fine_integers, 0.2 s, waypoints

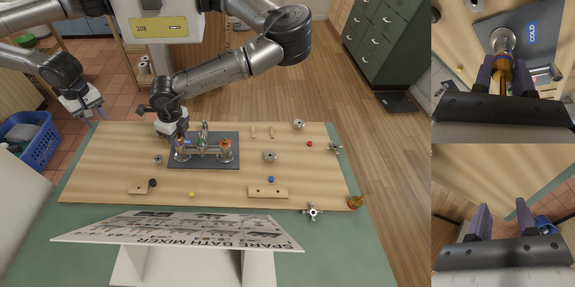R 416 -177 1019, 0 0 -100, 76 -65 0, 40. L 456 88 969, -1 0 -100, -89 45 1, 32. Base. Camera 889 252 1485, -62 -6 -78, -4 100 -5
41590,-17692,101872,-28516,-13122,41,3978,45571,8770,96915,16416,-26725,-54,3193,0,0,0

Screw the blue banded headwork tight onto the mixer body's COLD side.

41671,-17690,101914,-28594,-12962,34,3978,45763,8817,96995,13287,-28416,-62,2880,-69,-2,0
